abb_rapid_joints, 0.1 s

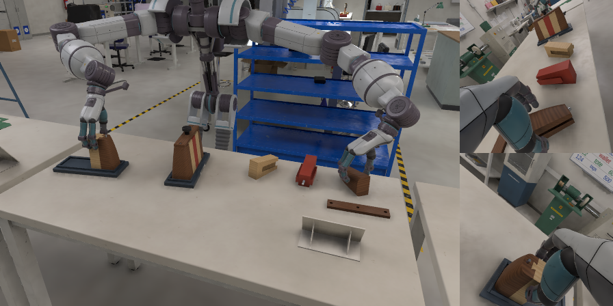R joints 97 41 -97 102 47 -60 64, 761 -97 123, 1 -2 -100, 99 17 0, 51, tips 21 20 153, 30 92 155, 6 92 155. L joints 73 77 -77 46 137 -72 -97, 552 817 59, -1 0 -100, -61 79 0, 68, tips 21 -14 153, 30 -101 154, 6 -102 154. Torso joints 528. Base. Camera 1639 748 627, -84 -31 -44, -35 94 1
T_ROB_R: MoveAbsJ [97.5,41.3,-96.9,102.2,47.1,-60.0,64.3], vmax, fine, tool0;
T_ROB_R: g_MoveTo 51.3;
T_ROB_R: Set_thumb [21.1,20.2,153.4];
T_ROB_R: Set_index [30.0,91.8,154.9];
T_ROB_R: Set_middle [5.8,92.1,154.9];
T_ROB_L: MoveAbsJ [72.7,76.5,-76.8,46.4,137.0,-72.3,-97.3], vmax, fine, tool0;
T_ROB_L: g_MoveTo 67.7;
T_ROB_L: Set_thumb [21.5,-13.6,153.2];
T_ROB_L: Set_index [30.1,-101.1,154.4];
T_ROB_L: Set_middle [5.8,-102.3,154.5];
Set_torso [528.4];
Set_base [0.0,0.0,0.0];

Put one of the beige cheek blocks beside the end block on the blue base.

T_ROB_R: MoveAbsJ [98.9,41.7,-95.7,102.9,49.3,-61.6,63.0], vmax, fine, tool0;
T_ROB_R: g_MoveTo 54.6;
T_ROB_R: Set_thumb [21.2,18.2,153.4];
T_ROB_R: Set_index [30.0,94.8,154.9];
T_ROB_R: Set_middle [5.8,95.1,154.9];
T_ROB_L: MoveAbsJ [71.0,75.2,-76.5,44.7,137.7,-71.4,-98.8], vmax, fine, tool0;
T_ROB_L: g_MoveTo 49.3;
T_ROB_L: Set_thumb [21.5,-23.6,153.2];
T_ROB_L: Set_index [30.1,-90.1,154.4];
T_ROB_L: Set_middle [5.8,-91.3,154.5];
Set_base [-0.2,0.1,0.0];
